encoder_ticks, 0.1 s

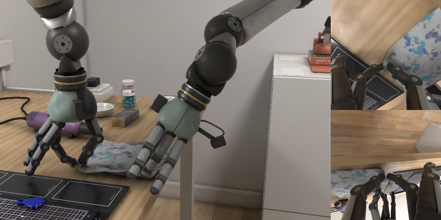R joints 50 -16 -113 81 -29 -43 16, 244 323 28, 15 54 -83, -83 52 19, 3, tips 0 -11 144, 23 91 139, 0 9 145, -23 92 138. L joints 81 73 -126 108 -47 -16 -155, 353 425 29, 0 0 -100, -9 -100 0, 2, tips 0 12 144, 23 -90 139, 0 -8 146, -23 -93 137. Torso joints 806. Camera -371 639 366, 82 -48 -31, -50 -86 -1
2616,1872,765,2970,1715,1563,2226,3,0,-11,144,23,91,139,0,9,145,-23,92,138,2969,2874,609,3274,1516,1872,283,2,0,12,144,23,-90,139,0,-8,146,-23,-93,137,806

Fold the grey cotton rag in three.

2602,1872,777,2964,1713,1561,2203,31,0,-26,144,23,101,130,0,23,147,-23,101,131,2968,2880,608,3273,1518,1873,276,32,0,25,144,23,-101,131,0,-24,146,-23,-103,129,807
